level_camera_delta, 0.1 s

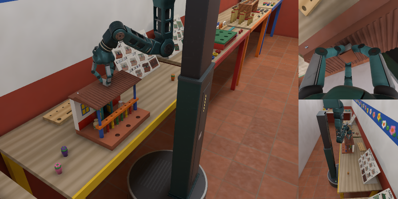R -202 524 1023, -1 100 1, 100 1 -4, 24, tips 0 -19 151, 17 10 150, -20 11 151. Base. Camera 774, 0 53 85, 100 0 0

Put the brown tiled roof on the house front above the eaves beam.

R500502500500500500485t499522488i484493492m523478483 B500500500
